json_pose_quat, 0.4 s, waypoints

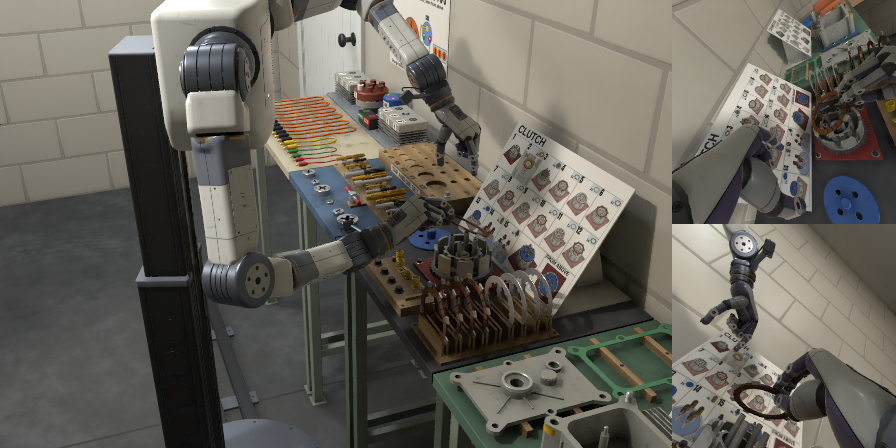R 486 2 1015, 89 32 -34, 32 11 94, 0, tips 15 40 124, 23 53 125, 6 54 125, -10 42 56, -22 42 51. L 531 172 1062, 0 0 -100, -76 64 0, 50, tips 15 -2 125, 15 -92 126, 7 -43 74, -10 -41 66, -22 -39 59. Base. Camera 291 -1412 1746, -2 89 -46, 100 1 -2
{"right": {"position": [0.486, 0.002, 1.015], "rotation": [0.332, 0.472, 0.668, 0.470], "gripper": 0.000, "thumb": [0.015, 0.040, 0.124], "index": [0.023, 0.053, 0.125], "middle": [0.006, 0.054, 0.125], "ring": [-0.010, 0.042, 0.056], "little": [-0.022, 0.042, 0.051]}, "left": {"position": [0.531, 0.172, 1.062], "rotation": [0.002, -0.421, 0.907, -0.001], "gripper": 0.050, "thumb": [0.015, -0.002, 0.125], "index": [0.015, -0.092, 0.126], "middle": [0.007, -0.043, 0.074], "ring": [-0.010, -0.041, 0.066], "little": [-0.022, -0.039, 0.059]}, "base": [0.000, 0.000, 0.000]}

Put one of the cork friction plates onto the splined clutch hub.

{"right": {"position": [0.481, 0.002, 0.980], "rotation": [0.343, 0.503, 0.656, 0.446], "thumb": [0.017, 0.054, 0.119], "index": [0.022, 0.046, 0.122], "middle": [0.006, 0.048, 0.122], "ring": [-0.011, 0.042, 0.056]}, "left": {"position": [0.531, 0.173, 1.063], "gripper": 0.051, "index": [0.016, -0.091, 0.125], "middle": [0.007, -0.044, 0.073], "little": [-0.021, -0.039, 0.059]}}
